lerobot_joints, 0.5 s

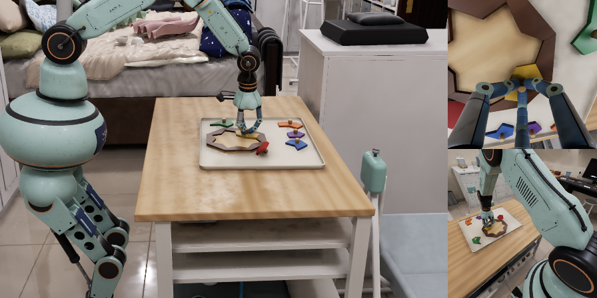R joints -1 46 89 11 38 -61, 541 36 34, 0 11 -99, 60 79 9, 9, tips 0 -14 144, 10 5 146, -11 6 146. Torso joints 275. Base. Camera 368 -1632 661, 5 92 -39, 100 -5 1
{"j1.pos": -0.7, "j2.pos": 45.7, "j3.pos": 88.5, "j4.pos": 10.5, "j5.pos": 38.2, "j6.pos": -60.6, "grip.pos": 6, "thumb_x.pos": 0.0, "thumb_y.pos": -13.6, "thumb_z.pos": 144.4, "index_x.pos": 9.9, "index_y.pos": 5.2, "index_z.pos": 146.0, "middle_x.pos": -11.2, "middle_y.pos": 6.2, "middle_z.pos": 145.6, "t1.pos": 275.3, "forward.pos": 0.0, "left.pos": 0.0, "turn_left.pos": 0.0}

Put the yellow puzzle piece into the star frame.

{"j1.pos": -0.8, "j2.pos": 45.5, "j3.pos": 89.0, "j4.pos": 10.5, "j5.pos": 37.4, "j6.pos": -60.6, "grip.pos": 13, "thumb_x.pos": 0.0, "thumb_y.pos": -18.0, "thumb_z.pos": 144.6, "index_x.pos": 13.5, "index_y.pos": 7.5, "index_z.pos": 146.2, "middle_x.pos": -14.9, "middle_y.pos": 8.5, "middle_z.pos": 145.8, "t1.pos": 275.3, "forward.pos": -0.2, "left.pos": 0.0, "turn_left.pos": 0.0}
